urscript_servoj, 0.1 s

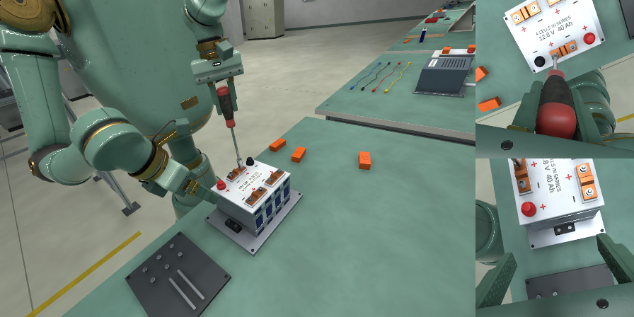R joints 6 20 -9 115 98 -128 -17, 346 -170 200, 1 50 -86, 100 -1 0, 94. L joints 118 2 -124 121 -101 59 -123, 294 7 310, 8 -1 -100, -62 -78 -4, 29. Torso joints 515. Base. Camera 680 -335 504, -61 55 -57, 73 66 -15
servoj([0.1006, 0.3541, -0.1502, 2.0046, 1.7091, -2.2360, -0.2888]) # right
rq_move(37) # right
servoj([2.0653, 0.0314, -2.1725, 2.1161, -1.7677, 1.0216, -2.1497]) # left
rq_move(187) # left
set_torso([0.515])
set_base([0.000, 0.000, 0.0000])

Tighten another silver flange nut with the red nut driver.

servoj([0.1015, 0.3535, -0.1512, 2.0036, 1.7084, -2.2361, -0.2882]) # right
servoj([2.0588, 0.0371, -2.1595, 2.1216, -1.7817, 1.0423, -1.9673]) # left
rq_move(209) # left
